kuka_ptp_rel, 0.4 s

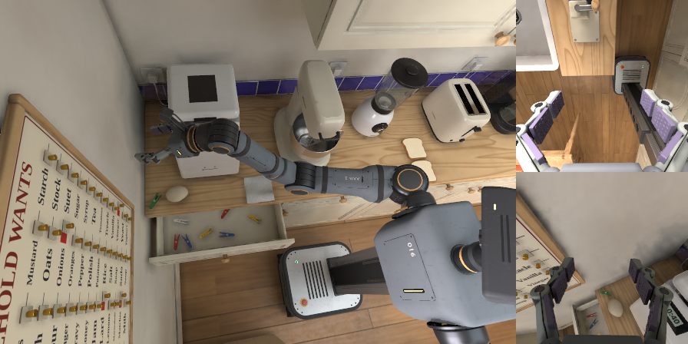R joints 68 16 70 0 -80 -164, 770 -396 1376, 82 -27 -51, -38 -91 -14, 80. L joints 0 135 118 131 -70 21, 402 338 1239, 0 0 -100, 0 -100 0, 106. Torso joints 827. Camera 618 -13 2055, -16 -37 -91, -98 15 12

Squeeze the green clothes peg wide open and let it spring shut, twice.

R: PTP_REL {A1 -2.86, A2 -3.20, A3 -7.18, A4 -4.37, A5 6.09, A6 -2.51}
L: PTP_REL {A1 0.08, A2 -0.10, A3 0.06, A4 -0.09, A5 -0.06, A6 0.07}
